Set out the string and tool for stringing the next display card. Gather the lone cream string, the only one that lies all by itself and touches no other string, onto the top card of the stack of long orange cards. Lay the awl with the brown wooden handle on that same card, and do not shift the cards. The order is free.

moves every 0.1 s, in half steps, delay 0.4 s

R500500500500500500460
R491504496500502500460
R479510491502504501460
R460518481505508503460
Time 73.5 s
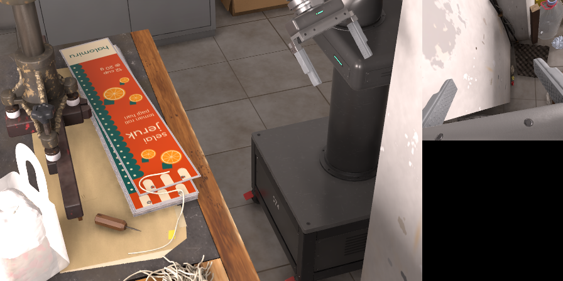C539 R556690533545571446415517450110e567586632

R442526473505512503460
R423534463505516505460
R410540458508520506460
R405544455508522506460
R403544455508522506465
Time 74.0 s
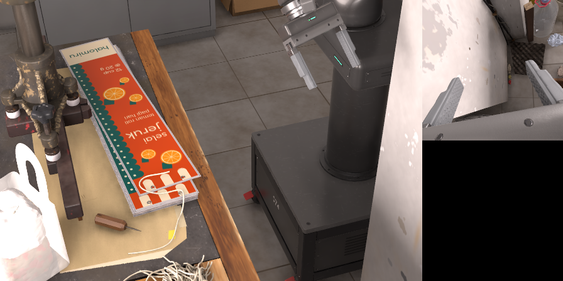C539 R548694529542573446412517455081e564587627

R405544455508520506500
R405544455508520508500
R405544455508522508500
R405542455506522507500
R404544457506522507500
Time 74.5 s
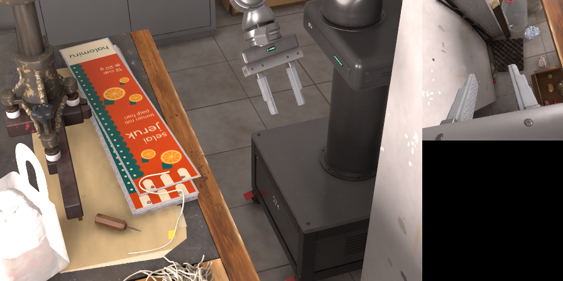C539 R524705518528579445405514473036e554596613

R404544457508520506500e477556438
R405544455508520506500
R405544455508522508500
R410552458508522508500
R420562457508522508500
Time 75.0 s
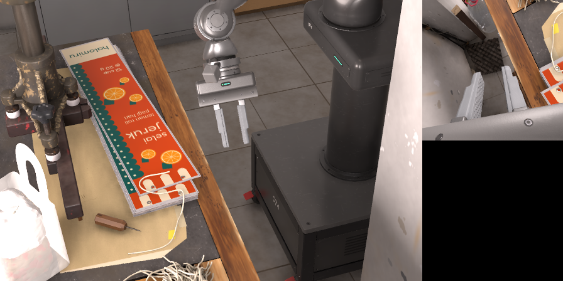C539 R499717506513584447401510492028e546609598

R438570463508522506500
R462574470506520507500
R479564482503516505500
R491546490503510503500
R499524494
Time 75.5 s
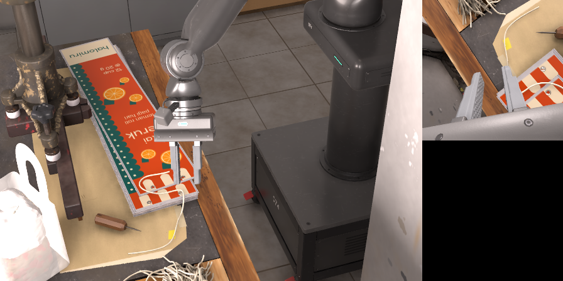C539 R478730496499588453401504509028e541624585

R501510496500502502500
hold
hold
hold
R500502500
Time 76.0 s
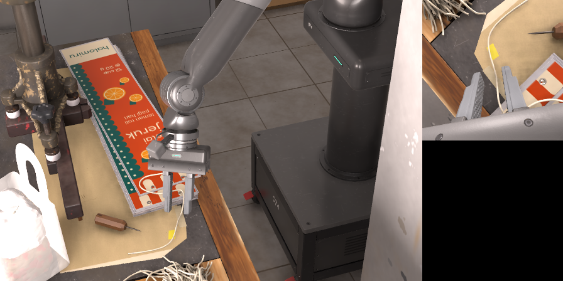C539 R474742492492590456402500519028e540636576

R499506496500498500500
R499508494500496500500
R499508494500494500500
R499510494
R498510492500496500500
R498508492500496500500
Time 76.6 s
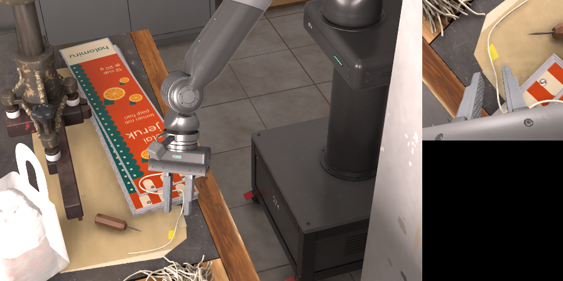C539 R474743492492589456402500518028e540637576

R499506494500496500500
R499508496
R500510498500498500500
R500510500
R500508500
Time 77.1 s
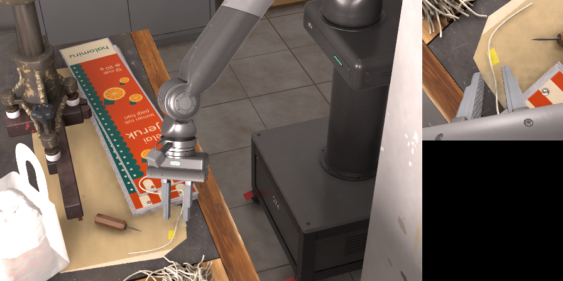C539 R474745490494590456401500514028e538640575

R500508500
R500510500
R500500500
hold
hold
